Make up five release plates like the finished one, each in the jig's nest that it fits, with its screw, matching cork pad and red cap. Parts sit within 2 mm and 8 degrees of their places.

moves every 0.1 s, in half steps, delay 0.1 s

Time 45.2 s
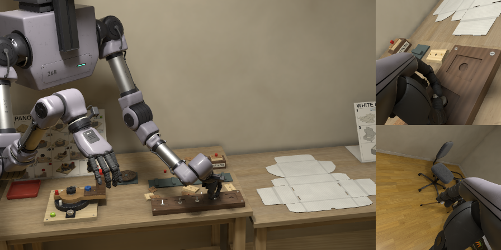C522 R435659547500600500575500434096t515488623i526605624m505606625r484606622l460602603e357664576 L520753666500600500461500408000t515461608i521447609m505455563r488457556l472460551e447667678

L500498500t500501500i500499500
L500496500
L500494500t500501500i500499500
Lt500501500i500499500
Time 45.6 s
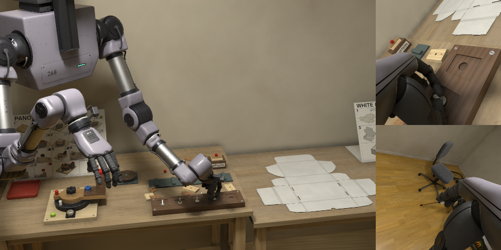C522 R435659547500600500575500434096t515488623i526605624m505606625r484606622l460602603e357664576 L520753665500600500461500408000t515463608i522445610m505455563r488457556l472460551e447667678

Lt500503500i500497500
Lt500504500i500496500
Li500496500m500501503r500501503l500501502
Lm500501507r500502506l500501504
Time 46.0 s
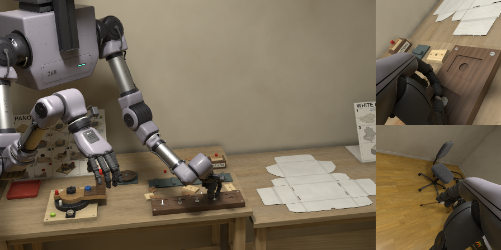C522 R435659547500600500575500434096t515488623i526605624m505606625r484606622l460602603e357664576 L520753665500600500461500408002t515466608i522442610m505455563r488457556l472460551e447667678

L500498500m500502507r500503507l500501504
L500490500i500499500m500500506r500502506l500501505
L500482500m500500504r500501504l500501504
L500474500m500499503l500501503
